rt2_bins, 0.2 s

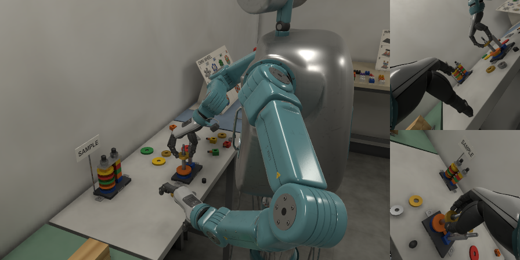R 350 -15 103, 2 -3 -100, 96 28 1, 33, tips 15 21 124, 21 68 126, 4 70 125. L 274 250 82, 55 -33 -77, -66 40 -64, 96, tips 15 12 123, 21 -106 124, 4 -106 125. Base. Camera -36 970 710, 30 -85 -44, -94 -33 0

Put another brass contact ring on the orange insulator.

0 127 128 124 128 128 128 207 128 128 128 128 128 128 128 128 128 128 128 128 128 128 128 0 128 128 128 128 128 128 128 128 128 128 128 128
